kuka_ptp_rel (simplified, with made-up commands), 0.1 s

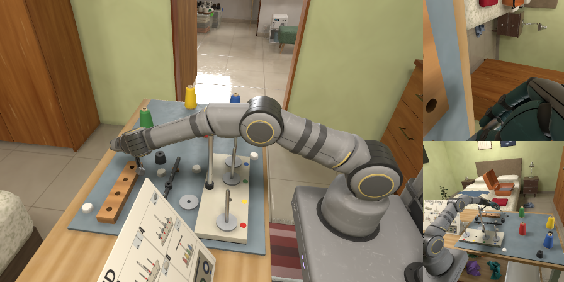R joints 5 63 0 53 -70 37 31, 697 -187 101, -4 -74 -67, 100 -6 0, 2, tips 13 31 104, 18 46 105, 4 45 106. Torso joints 530. Base. Camera 364 497 662, 8 -80 -59, -99 -11 3

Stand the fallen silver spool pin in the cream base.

PTP_REL {A1 2.57, A2 -2.30, A3 2.86, A4 0.90, A5 3.27, A6 -0.28, A7 -3.52}
GRIP(0.0)
